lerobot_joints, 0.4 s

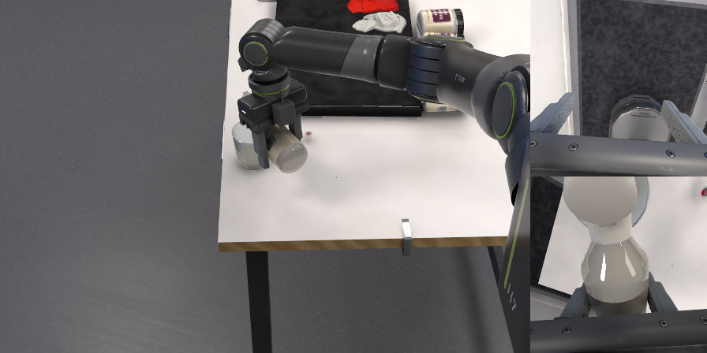R joints 10 62 63 67 -95 -145, 387 -637 82, -10 15 -98, -84 -54 0, 57. L joints 44 9 58 11 -101 6, 641 234 67, 0 0 -100, 0 -100 0, 110. Torso joints 870. Camera 377 527 1081, 2 -74 -67, -100 0 -3
{"right_j1.pos": 9.6, "right_j2.pos": 62.5, "right_j3.pos": 62.6, "right_j4.pos": 67.5, "right_j5.pos": -94.6, "right_j6.pos": -144.8, "right_grip.pos": 52, "left_j1.pos": 44.2, "left_j2.pos": 9.0, "left_j3.pos": 57.8, "left_j4.pos": 10.7, "left_j5.pos": -100.8, "left_j6.pos": 5.8, "left_grip.pos": 100, "t1.pos": 870.1}

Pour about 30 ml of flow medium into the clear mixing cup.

{"right_j1.pos": 9.6, "right_j2.pos": 62.5, "right_j3.pos": 62.7, "right_j4.pos": 67.5, "right_j5.pos": -94.7, "right_j6.pos": -144.7, "right_grip.pos": 48, "left_j1.pos": 44.2, "left_j2.pos": 9.0, "left_j3.pos": 57.8, "left_j4.pos": 10.7, "left_j5.pos": -100.8, "left_j6.pos": 5.8, "left_grip.pos": 100, "t1.pos": 870.2}
